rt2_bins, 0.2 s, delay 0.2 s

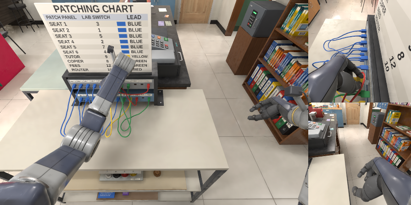R 458 -368 1061, 28 45 -85, 85 -53 0, 15, tips 15 26 124, 15 68 126, 6 43 74, -10 40 66, -21 39 60. L 684 203 997, 59 -7 -80, 31 -90 30, 0, tips 4 -37 124, 16 -56 126, 7 -46 63, -10 -44 56, -22 -42 51. Base. Head 0 47. Camera 113 -1 1493, 68 0 -73, 0 -100 0

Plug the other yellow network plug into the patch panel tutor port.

0 128 128 128 128 128 128 214 128 128 128 128 128 128 128 128 128 128 128 128 128 128 128 127 130 127 123 131 137 255 127 133 130 127 123 131 128 128 128 128 128 128 128 128 128 128 128 128 128 128
